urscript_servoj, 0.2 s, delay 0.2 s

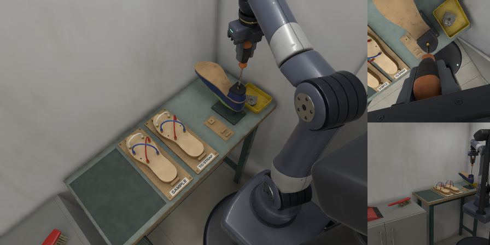R joints 29 11 64 0 106 -6, 385 -179 332, -1 0 -100, -38 -92 0, 29. Torso joints 427. Base. Camera 56 363 884, 43 -35 -83, -70 -71 -7
servoj([0.5040, 0.1925, 1.1112, -0.0010, 1.8452, -0.1126])
rq_move(187)
set_torso([0.427])
set_base([0.000, 0.000, 0.0000])

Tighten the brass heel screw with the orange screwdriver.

servoj([0.5007, 0.1922, 1.1161, -0.0061, 1.8407, 0.0248])
rq_move(255)
